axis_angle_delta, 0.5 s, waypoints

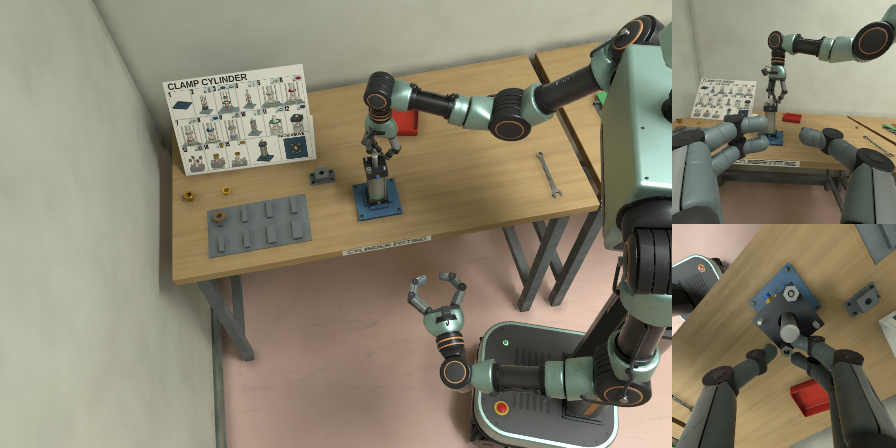R 603 -279 1044, 0 0 -100, 95 -31 0, 14, tips 0 -16 146, 12 15 147, -12 15 147. L 422 94 1080, 37 -92 11, -93 -37 0, 29, tips 0 24 129, 12 -23 131, -12 -23 131. Base. Camera 395 754 2317, 19 -52 -84, -97 -21 -9

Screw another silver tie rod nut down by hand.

right position: 0.0 -0.1 0.0; rotation: 0.00 0.01 1.00 3.4; gripper: 0.3; thumb: 0.0 0.6 0.0; index: 0.0 -0.5 0.0; middle: 0.0 -0.5 0.0
left position: 0.0 0.0 0.0; gripper: 2.9; thumb: 0.0 0.0 0.0; index: 0.0 0.1 0.0; middle: 0.0 0.0 0.0
base: 0.0 0.0 0.0
